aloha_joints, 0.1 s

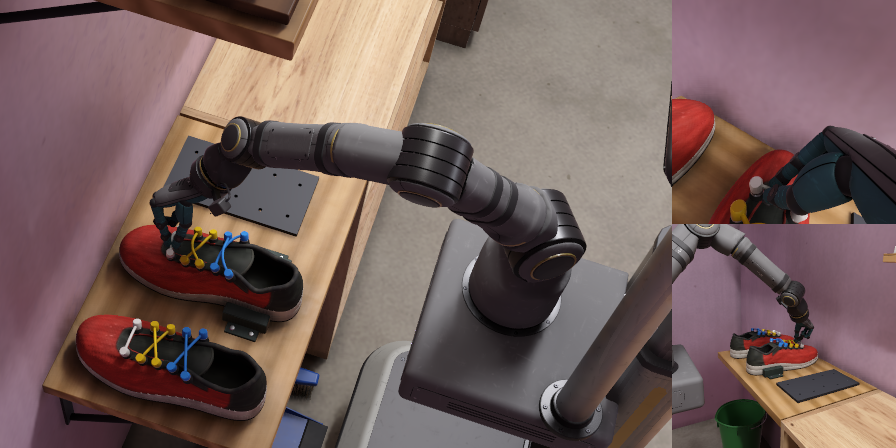R joints -33 40 -39 101 81 37 -48, 562 91 88, -11 38 -92, 99 -1 -13, 0, tips 13 32 105, 14 44 106, 5 37 58. Torso joints 458. Base. Camera 217 901 1515, 7 -54 -84, -95 -30 11
[-0.572, 0.694, -0.686, 1.765, 1.414, 0.647, -0.839, 0.00, 0.013, 0.032, 0.105, 0.014, 0.044, 0.106, 0.005, 0.037, 0.058, 0.458, 0.000, 0.000, 0.000]

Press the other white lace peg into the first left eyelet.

[-0.574, 0.686, -0.686, 1.775, 1.416, 0.644, -0.845, 0.00, 0.013, 0.040, 0.103, 0.015, 0.037, 0.103, 0.005, 0.037, 0.058, 0.458, 0.000, 0.000, 0.000]
